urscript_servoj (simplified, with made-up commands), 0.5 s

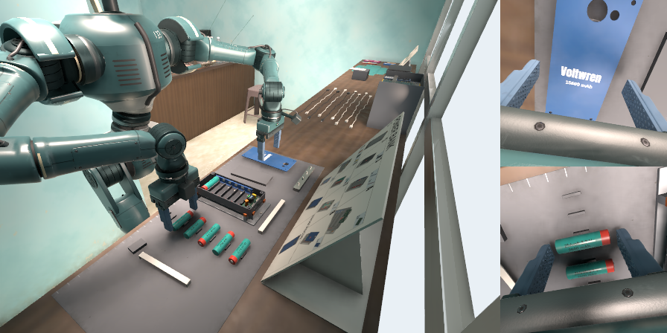R joints 72 48 -92 116 -107 82 -111, 383 -177 28, 0 0 -100, 0 100 0, 76. L joints 76 51 -91 109 -103 81 57, 424 216 43, 0 0 -100, -4 -100 0, 100. Torso joints 430. Base. Camera 754 -465 462, -43 72 -54, 85 52 2
right: servoj([1.2627, 0.8441, -1.6043, 2.0275, -1.8706, 1.4268, -1.9369])
right: rq_move(79)
left: servoj([1.3250, 0.8933, -1.5952, 1.8991, -1.7897, 1.4198, 0.9877])
left: rq_move(24)
set_torso([0.430])
set_base([0.000, 0.000, 0.0000])

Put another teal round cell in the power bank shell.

right: servoj([1.2593, 0.8453, -1.6073, 2.0332, -1.8845, 1.4224, -1.9302])
right: rq_move(112)
